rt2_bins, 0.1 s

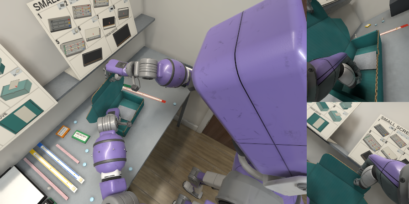R 659 -96 1083, 50 9 -86, 85 17 51, 0, tips 15 39 124, 20 52 126, 4 52 124, -12 51 122. L 586 -12 865, 2 -1 -100, -69 72 -2, 0, tips 15 -42 121, 21 -53 123, 4 -57 124, -12 -61 122. Base. Camera 228 208 1620, 30 -47 -83, -84 -54 0

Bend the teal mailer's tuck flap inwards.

0 124 127 123 131 114 128 255 128 128 128 128 128 128 128 128 128 128 128 128 128 128 128 128 128 128 228 128 128 128 128 128 128 128 128 128 128 128 128 128 128 128
